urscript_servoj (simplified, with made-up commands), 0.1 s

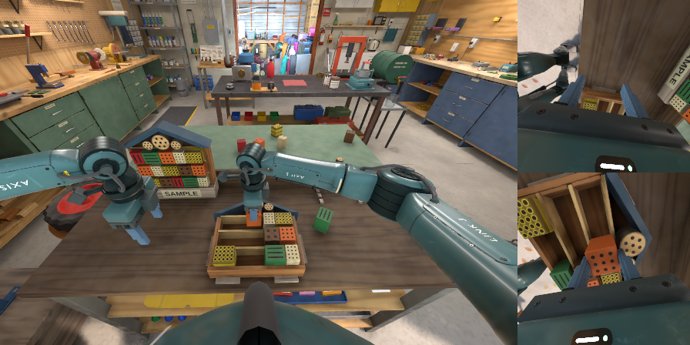R joints 74 9 -85 79 -109 89 -22, 481 17 122, 5 0 -100, 100 2 5, 48. L joints 92 67 -97 122 -92 85 -34, 377 271 191, 0 0 -100, 100 1 0, 65. Torso joints 468. Base. Head 0 40. Camera 115 0 585, 77 0 -64, 0 -100 0
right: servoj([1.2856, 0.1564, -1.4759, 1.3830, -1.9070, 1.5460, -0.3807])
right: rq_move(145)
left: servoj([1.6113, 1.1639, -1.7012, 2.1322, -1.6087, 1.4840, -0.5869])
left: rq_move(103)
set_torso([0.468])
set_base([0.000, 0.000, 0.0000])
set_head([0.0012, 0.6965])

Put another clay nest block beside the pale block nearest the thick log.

right: servoj([1.2754, 0.1746, -1.4794, 1.4069, -1.9210, 1.5304, -0.3645])
right: rq_move(167)
set_base([0.000, 0.000, 0.0002])
